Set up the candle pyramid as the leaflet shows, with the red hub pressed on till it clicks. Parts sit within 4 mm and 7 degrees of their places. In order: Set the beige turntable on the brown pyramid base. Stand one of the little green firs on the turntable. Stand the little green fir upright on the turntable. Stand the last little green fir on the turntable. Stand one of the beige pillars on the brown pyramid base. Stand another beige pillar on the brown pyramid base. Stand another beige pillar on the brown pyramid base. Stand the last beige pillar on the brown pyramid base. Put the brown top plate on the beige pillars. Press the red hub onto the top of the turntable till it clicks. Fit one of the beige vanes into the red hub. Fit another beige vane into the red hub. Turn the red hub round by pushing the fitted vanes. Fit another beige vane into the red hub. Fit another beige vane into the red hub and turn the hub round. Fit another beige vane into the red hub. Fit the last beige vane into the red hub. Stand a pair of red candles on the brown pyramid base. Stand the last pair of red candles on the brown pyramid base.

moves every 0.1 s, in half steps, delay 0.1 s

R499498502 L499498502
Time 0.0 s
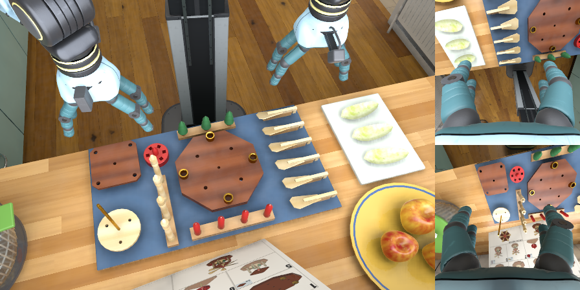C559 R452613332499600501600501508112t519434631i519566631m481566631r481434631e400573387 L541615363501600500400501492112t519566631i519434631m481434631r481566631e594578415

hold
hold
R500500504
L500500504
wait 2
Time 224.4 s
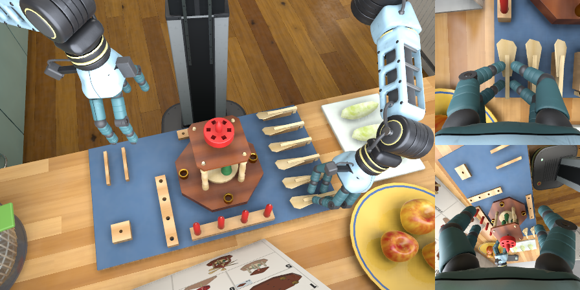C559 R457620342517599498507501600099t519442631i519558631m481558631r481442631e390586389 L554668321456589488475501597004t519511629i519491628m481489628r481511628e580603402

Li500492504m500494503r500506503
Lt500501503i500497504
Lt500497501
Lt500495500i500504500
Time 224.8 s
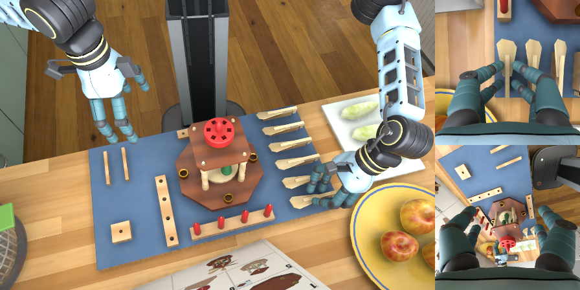C559 R457620342517599498507501600099t519442631i519558631m481558631r481442631e390586389 L554668321456589488475501597010t519514631i519487631m481485631r481515631e580603402

Lt500495500i500505500
Lt500495500i500505500
Lt500495500i500505500
Lt500499499i500502499m500503499r500497499
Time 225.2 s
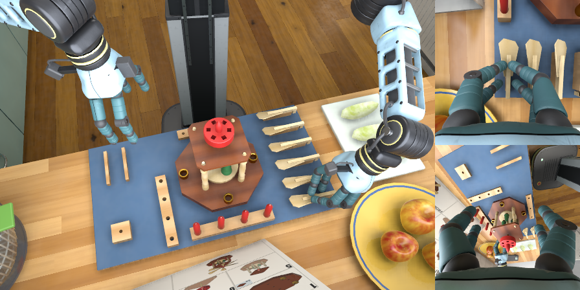C559 R457620342517599498507501600099t519442631i519558631m481558631r481442631e390586389 L554668321456589488475501597000t519508631i519492631m481484631r481516631e580603402

Lt500495498i500507497m500509497r500491497
Lt500497500i500503500m500505500r500495500
Lm500504500r500496500
Lt500499500i500501500m500499501r500501501
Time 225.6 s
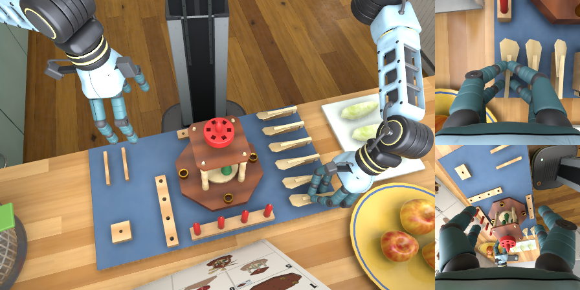C559 R457620342517599498507501600099t519442631i519558631m481558631r481442631e390586389 L554668321456589488475501597000t519506632i519493632m481489630r481511630e580603402

Lt500496497i500507496m500504498r500496498
Lt500493496i500512494m500509496r500491496
Lt500492495i500513493m500510495r500490495
Lt500492496i500513494m500510496r500490496
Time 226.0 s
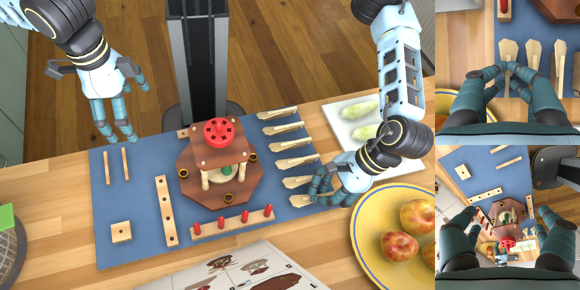C559 R457620342517599498507501600099t519442631i519558631m481558631r481442631e390586389 L554668321456589488475501597000t519506631i519494631m481490630r481510630e580603402

hold
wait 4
L500494504
L500490504
L500482504
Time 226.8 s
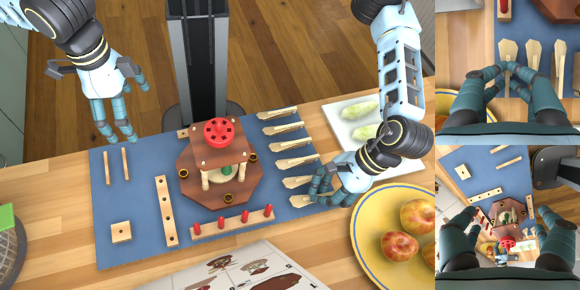C559 R457620342517599498507501600099t519442631i519558631m481558631r481442631e390586389 L554668321456589488475501597000t519505630i519494631m481490630r481510630e580603402

L498474503
L498466503
L498464503
L498468503
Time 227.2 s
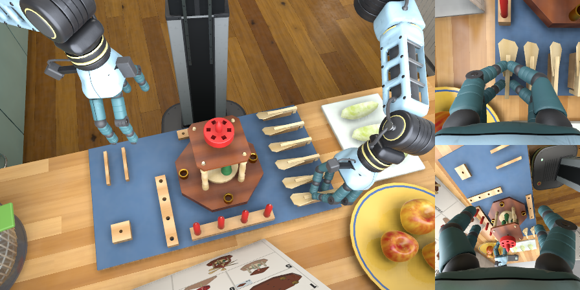C559 R457620342517599498507501600099t519442631i519558631m481558631r481442631e390586389 L554664321456589488475501597000t519505630i519494631m481490630r481510630e581601403

L499474502
L501484503
L501492503
hold
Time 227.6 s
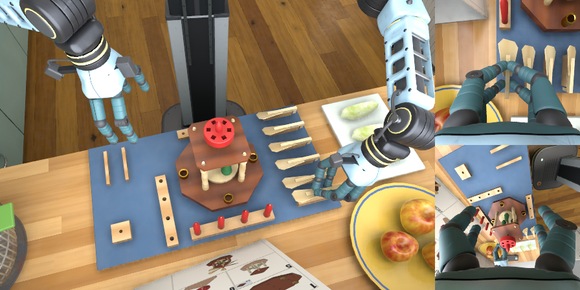C559 R457620342517599498507501600099t519442631i519558631m481558631r481442631e390586389 L554660321456589488475501597000t519505630i519494631m481490630r481510630e582599403

hold
L498492503500498500500
L500486504500496500500
L500472504501494503500
L500460504501492503500
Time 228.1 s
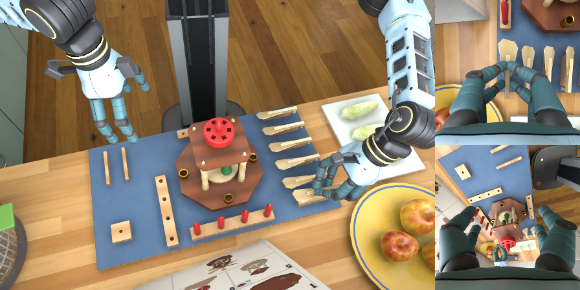C559 R457620342517599498507501600099t519442631i519558631m481558631r481442631e390586389 L555659321456589487474501596000t519505630i519494631m481490630r481510630e583599404

L501444503501488506500
L502434504501484506500
L504422505502482508500
L503416507502480508500
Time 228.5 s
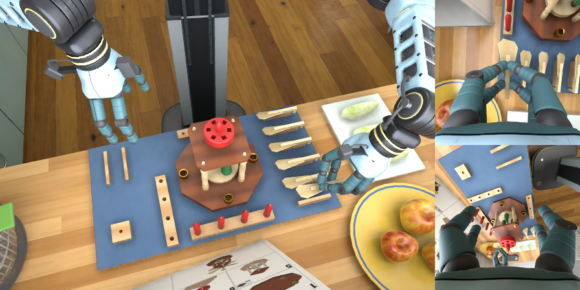C559 R457620342517599498507501600099t519442631i519558631m481558631r481442631e390586389 L555650321454588485467499594000t519505630i519494631m481490630r481510630e585596405

L499414506502480508500
L491416506502480508500e514466511
L482420505502480508500
L474422507502482508500
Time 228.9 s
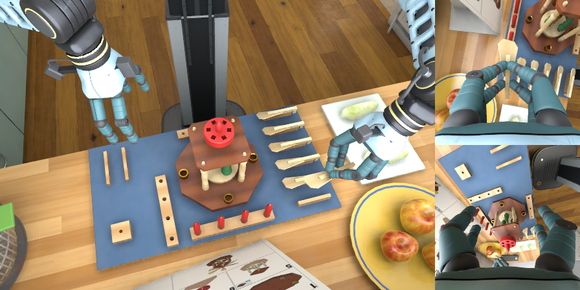C559 R457620342517599498507501600099t519442631i519558631m481558631r481442631e390586389 L555636321453586480456497590000t519505630i519494631m481490630r481510630e589590408

L464424508502482508500
L457426508502482508500
L448434508502482508500
L442444506500482507500
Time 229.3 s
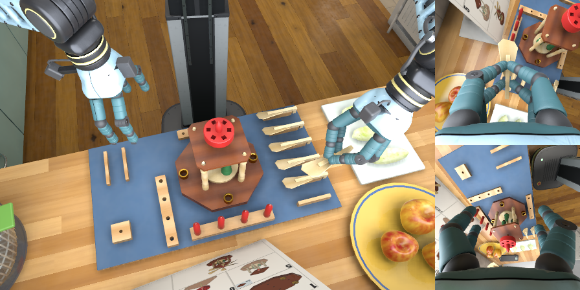C559 R457620342517599498507501600099t519442631i519558631m481558631r481442631e390586389 L549622322451584475446494584000t519505630i519494631m481490630r481510630e591585410

L436456507500482507500
L431464509500482507500
L425476510502482508500
L423486510502480508500e489488491
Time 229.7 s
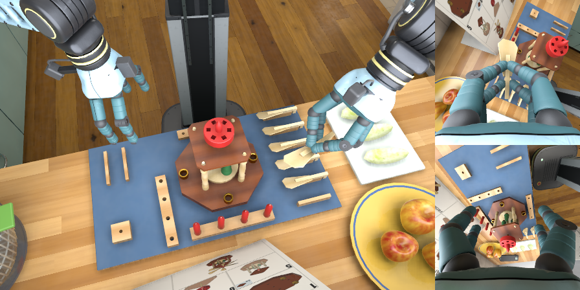C559 R457620342517599498507501600099t519442631i519558631m481558631r481442631e390586389 L539614322451582470437491577000t519505630i519494631m481490630r481510630e591582410

L420492511502480508500
L419496513501480510500
L418498514501482510500
L418498514502482508500
